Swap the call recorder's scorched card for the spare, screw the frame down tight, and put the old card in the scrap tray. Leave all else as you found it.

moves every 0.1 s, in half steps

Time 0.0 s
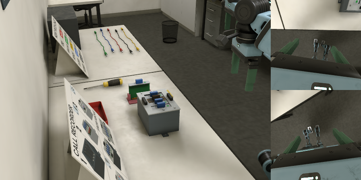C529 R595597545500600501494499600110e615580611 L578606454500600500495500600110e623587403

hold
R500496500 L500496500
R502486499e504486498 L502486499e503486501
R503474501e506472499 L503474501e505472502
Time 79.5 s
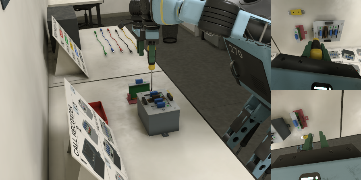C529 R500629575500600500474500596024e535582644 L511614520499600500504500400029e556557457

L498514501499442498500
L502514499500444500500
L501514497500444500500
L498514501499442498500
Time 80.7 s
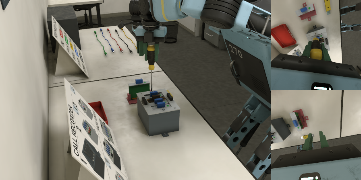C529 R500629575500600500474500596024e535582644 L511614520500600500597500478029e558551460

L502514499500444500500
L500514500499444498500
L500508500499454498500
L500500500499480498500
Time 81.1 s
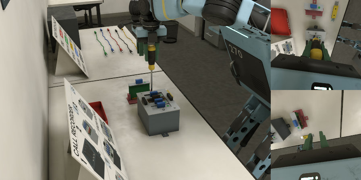C529 R500629575500600500474500596024e535582644 L511614520500600500599500513029e559549461

L502498499500502500500
L502498499500508500500
L502498499500508500500
L502496499
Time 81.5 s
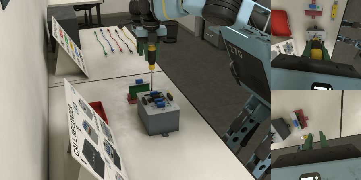C529 R500629575500600500474500596024e535582644 L511614520500600500600500508029e559549460

L500496500
L500496500
L500496500
hold
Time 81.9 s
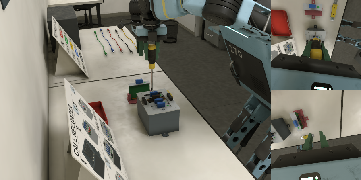C529 R500629575500600500474500596024e535582644 L512613520500600500600500508029e559548460

hold
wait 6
L500496500500512500500
L498490501500526500500
L498486501500540500500
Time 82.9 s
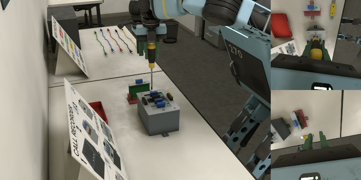C529 R500629575500600500474500596024e535582644 L511612520500600500600500498029e559549460

L500482500500552500500
L500476500500562500500
L499476498500570500500
L499480494500570500500
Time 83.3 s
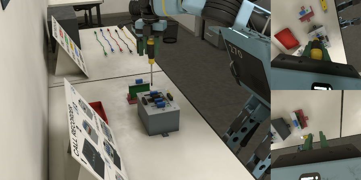C529 R500629575500600500474500596024e535582644 L511607520500600500589500454029e558550460

L502484488500572500500
L504490479500572500500
L506494474500572500500
L508496473500572500500
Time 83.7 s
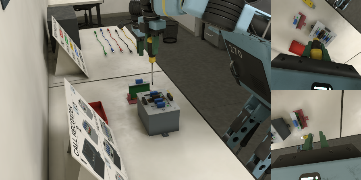C529 R500629575500600500474500596024e535582644 L511605515500600500551500414029e558552455

L510498472500572500500
L508498473500570500500
L506496474499570498500
L507498471499572498500e506506474
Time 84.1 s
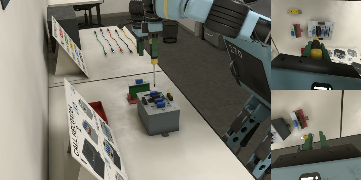C529 R500629575500600500474500596024e535582644 L513604510500600500506500400029e559555448

L510498472500572500500
L511498474500572500500
L510498472500572500500
L505500472501572497500
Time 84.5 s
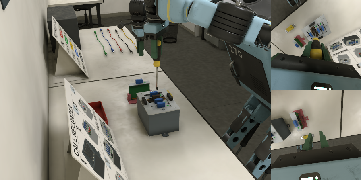C529 R500629575500600500474500596024e535582644 L515604504500600499452499412029e560557441

L505500472501572497500
L510500472500572500500
L509502475500572500500
L508502473500572500500
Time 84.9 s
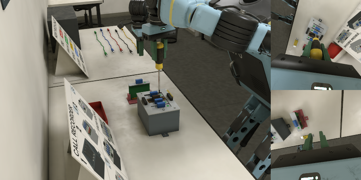C529 R500629575500600500474500596024e535582644 L517604497500600499410500456029e561561436

L510500472500572500500e511508474
L511500474500570500500
L506502474499572498500
L506504474499572498500
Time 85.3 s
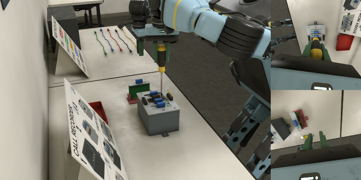C529 R500629575500600500474500596024e535582644 L518604491500600499400500510029e563563430

L509504475500572500500
L508508479500572500500
L504510483499572498500
L502514490499570498500e502512490
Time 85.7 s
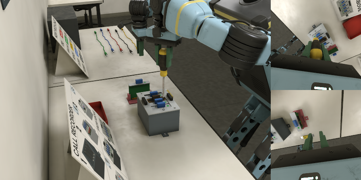C529 R500629575500600500474500596024e535582644 L520606487500600499421501561029e564568426

L499520494502570499500
L501520497500566500500
L502520499500558500500
L500516500500546500500
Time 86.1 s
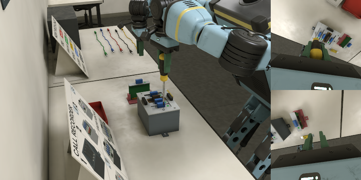C529 R500629575500600500474500596024e535583644 L521610486500600499459501591029e564571425

L497510499500532500500
L500504500500516500500
hold
L500500500500502500500
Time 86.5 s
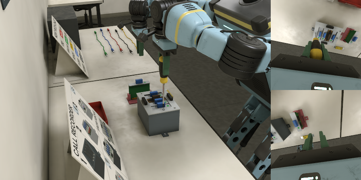C529 R500629575500600500474500596024e535583644 L521612486500600499473501596029e564573424

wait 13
L500498500
hold
hold
L501498502
hold
hold
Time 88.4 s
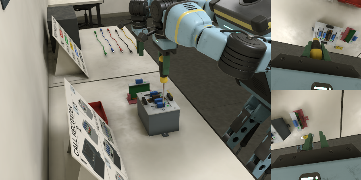C529 R500629575500600500474500596024e535583644 L520612486500600499474501597029e564573425

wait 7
L500502500
L500504500
L499504498
L499502498
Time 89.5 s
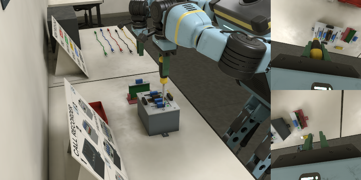C529 R500629575500600500474500596024e535583644 L520612486500600499474501597029e564573424

L500502500
L500504500
L500504500
L500504500
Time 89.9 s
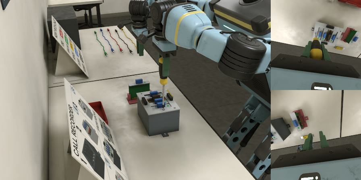C529 R500629575500600500474500596024e535583644 L520613486500600499474501597029e564573424

hold
L500504500
hold
L500504500
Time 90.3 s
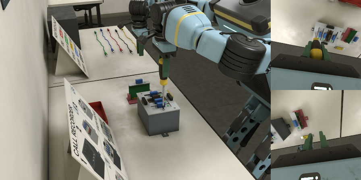C529 R500629575500600500474500596024e535583644 L520614486500600499474501597029e564574424

hold
L500504500
hold
L500500500
hold
hold
hold
hold
hold
L500502500
hold
L500504500
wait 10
L497502499
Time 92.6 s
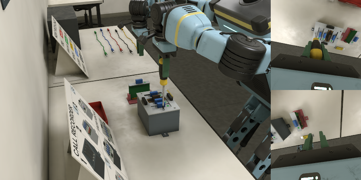C529 R500629575500600500474500596024e535583644 L520614486500600499474501597029e564574424

hold
L497504499
L500504500
hold
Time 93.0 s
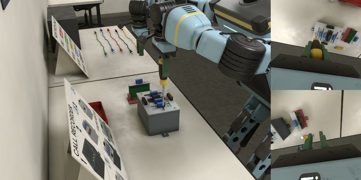C529 R500629575500600500474500596024e535583644 L520614486500600499474501597029e564574424

hold
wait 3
L501502497
hold
L500504500
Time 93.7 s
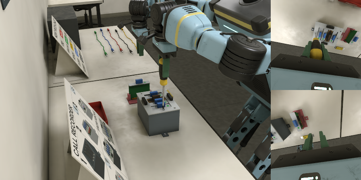C529 R500629575500600500474500596024e535583644 L520614486500600500474500597029e564574424

hold
hold
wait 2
L498502501
L499504503
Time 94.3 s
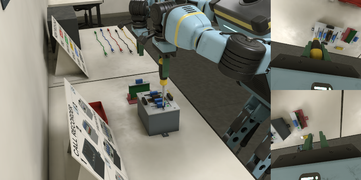C529 R500629575500600500474500596024e535583644 L520614486500600499474501597029e564574424

hold
L500502500
hold
L500504500
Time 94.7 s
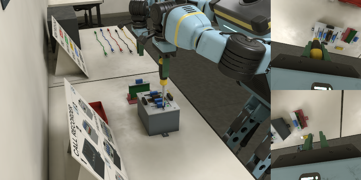C529 R500629575500600500474500596024e535583644 L520614486500600499474501597029e564574424

L500504500
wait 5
L500498500
hold
L499496498502500499500
L499494498
L500494500
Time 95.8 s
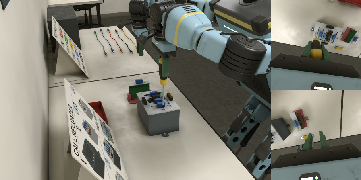C529 R500629575500600500474500596024e535583644 L520613486500600500474500597029e564574424

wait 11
L499500498
hold
hold
hold
hold
hold
hold
hold
L502498499
hold
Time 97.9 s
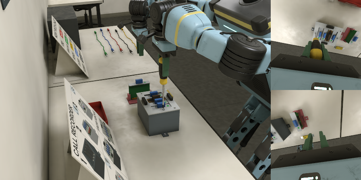C529 R500629575500600500474500596024e535583644 L520613486500600500474500597029e564574424

hold
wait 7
L500502500
L500504500
L500506500
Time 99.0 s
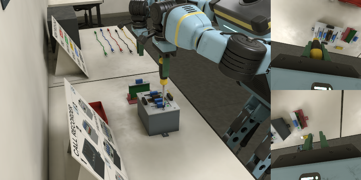C529 R500629575500600500474500596024e535583644 L520613486500600500474500597029e564574424

L500504500
L500504500
L500506500
L500506500
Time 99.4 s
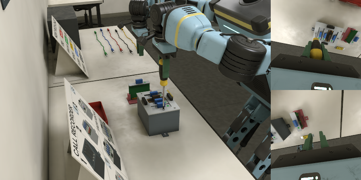C529 R500629575500600500474500596024e535583644 L521614485501600500474501597029e564574424

hold
L500498500
hold
hold
L500500500
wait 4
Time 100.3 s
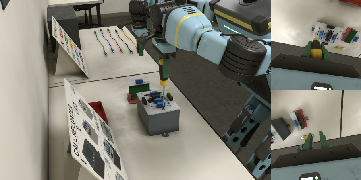C529 R500629575500600500474500596024e535583644 L521614485500600500474500597029e564575424

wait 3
L500502500
L500504500
hold
L500504500500496500500
L500504500500490500500
L498504501500486500500
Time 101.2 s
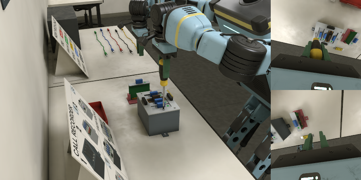C529 R500629575500600500474500596024e535583644 L521615485500600500471501596029e564575424

L498504501500484500500
L498504501500486500500
L503504501501490502500
L503504501501494502500
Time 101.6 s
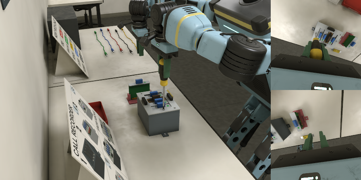C529 R500629575500600500474500596024e535583644 L521614486500600499461501592029e564574424

L497504499502496499500
L499504498502494499500
L501504502500494500500
L499504503500494500500
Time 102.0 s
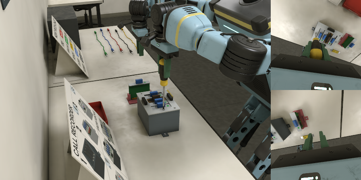C529 R500629575500600500474500596024e535583644 L521614486500600499458501591029e564574424

L498504501
L497504499502496499500
L497504499502494499500
L503504501501494502500
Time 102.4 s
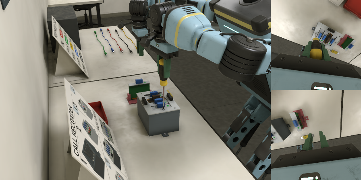C529 R500629575500600500474500596024e535583644 L520614485501600500454501589029e564574424

L503504501501494502500
L497504499502492499500
L497504499502488499500
L499504503500486500500
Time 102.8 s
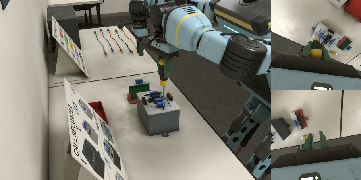C529 R500629575500600500474500596024e535583644 L520614485501600500448500586029e564574424

L499504503500484500500
L503504501501484502500
L501504497503484501500
L497504499502484499500
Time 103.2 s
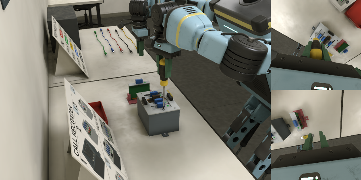C529 R500629575500600500474500596024e535583644 L520614485500600500437500578029e565574423

L499504503500484500500
L499504503500484500500
L499504503500484500500
L501504497503484501500
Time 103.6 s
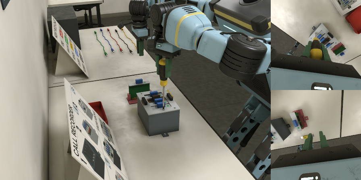C529 R500629575500600500474500596024e535583644 L520615486500600499429501570029e564574424

L501504497503484501500
L499504503500484500500
L499504503500484500500
L499504503500484500500
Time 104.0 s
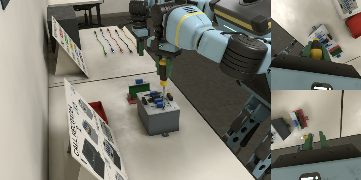C529 R500629575500600500474500596024e535583644 L520615485500600500420500561029e565573423

L497504499502484499500
L497504499502484499500
L501504502501482502500
L501504502501482502500
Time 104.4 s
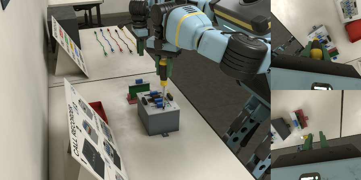C529 R500629575500600500474500596024e535583644 L520615485500600499413500550029e565573424

L501504502501484502500
L497504499502484499500
L497504499502484499500
L499504503500484500500
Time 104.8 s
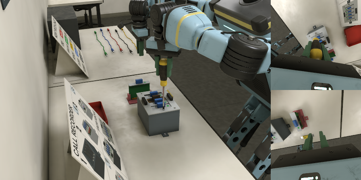C529 R500629575500600500474500596024e535583644 L520614485500600500409500541029e565573423

L501504502501484502500
L501504502501484502500
L499504498503484501500
L497504499502484499500
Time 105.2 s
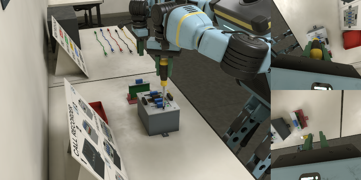C529 R500629575500600500474500596024e535583644 L520614485500600500404500530029e565573423

L499504503500484500500
L501504502501484502500
L501504502501484502500
L497504499502484499500
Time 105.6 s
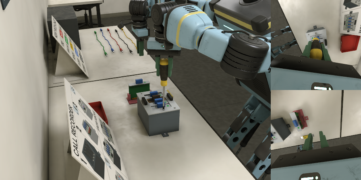C529 R500629575500600500474500596024e535583644 L520614485499600500402500518029e565572423

L497504499502484499500
L501504502501484502500
L501504502501484502500
L499504503500484500500
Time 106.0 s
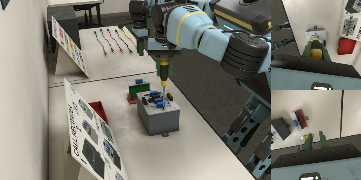C529 R500629575500600500474500596024e535583644 L520615485500600500400500504029e565572423

L497504499502484499500
L499504498503484501500
L501504502501484502500
L499502503500484500500
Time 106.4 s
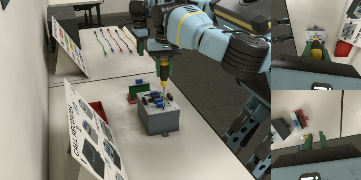C529 R500629575500600500474500596024e535583644 L520615485499600500400499492029e565572423

L499504503500484500500
L500500500500506500500
hold
hold
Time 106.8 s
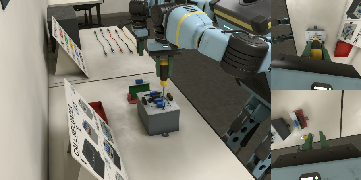C529 R500629575500600500474500596024e535583644 L520615485500600500400500493029e565572423

hold
hold
hold
L500502500
L500504500
L500506500
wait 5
L498504501
hold
